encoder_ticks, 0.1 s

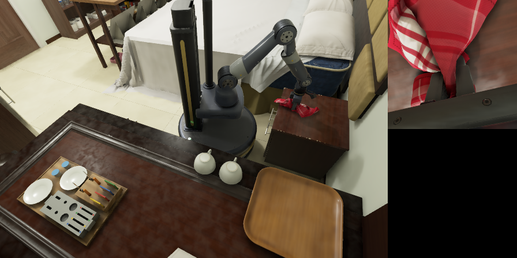R joints -4 51 91 0 37 23, 510 31 17, 2 0 -100, -32 -95 -1, 11. Torso joints 95. Base. Camera 33 -1028 996, -13 64 -75, 99 11 -8
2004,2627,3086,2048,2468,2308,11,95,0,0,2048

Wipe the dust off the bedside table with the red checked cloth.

1979,2587,3198,2049,2405,2330,6,95,0,0,2048
